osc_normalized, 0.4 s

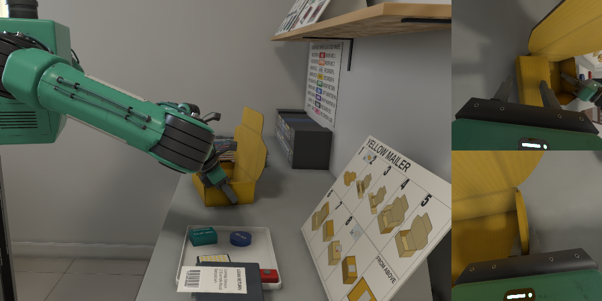R 604 -104 24, 57 -1 -82, -2 -100 0, 9. L 613 150 79, 38 -60 -70, -29 -80 53, 55. Base. Camera 278 -1143 457, 27 93 -25, 96 -27 3

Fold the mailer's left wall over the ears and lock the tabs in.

[0.000, -0.002, 0.000, 0.000, 0.000, 0.000, 0.88, -0.035, -0.170, 0.027, 0.238, -0.073, 0.137, 0.11, 0.000, 0.000, 0.000]
